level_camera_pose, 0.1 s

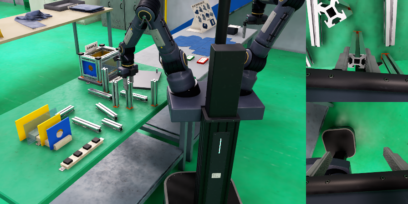R 592 537 1762, 0 100 0, 100 0 5, 110. L -136 749 1524, 0 100 0, 69 0 72, 30. Base. Camera 888, 0 49 87, 100 0 0
R648634691500600500600500505110 L466687631500600500569500572030 B500500500

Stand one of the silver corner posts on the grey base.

L466681634500600500570500572020
